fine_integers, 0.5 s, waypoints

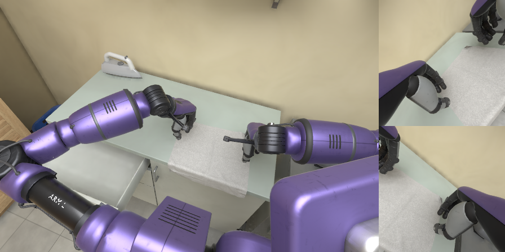R 604 189 996, -2 -2 -100, 100 1 -2, 34, tips 27 52 217, 37 113 219, 7 112 219, -22 113 212, -48 117 191. L 611 513 993, -4 0 -100, -97 24 4, 34, tips 26 -51 218, 37 -112 219, 7 -112 219, -22 -113 213, -48 -117 191. Camera 6 308 1807, 62 18 -77, 34 -94 6
60404,18884,99600,-22119,-22292,517,3442,2651,5163,21730,3686,11250,21943,711,11200,21889,-2176,11304,21249,-4825,11677,19124,61087,51343,99289,19161,-24522,-371,3427,2649,-5142,21769,3696,-11157,21925,676,-11221,21899,-2204,-11325,21261,-4783,-11661,19118

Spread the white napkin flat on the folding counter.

68710,21531,96450,-22210,-22265,-30,3439,2651,5173,21730,3691,11323,21971,712,11173,21928,-2174,11307,21245,-4818,11666,19059,71346,51951,96260,21907,-22531,21,3432,2598,-5093,21719,3730,-11164,21921,699,-11219,21964,-2208,-11345,21316,-4802,-11594,19133
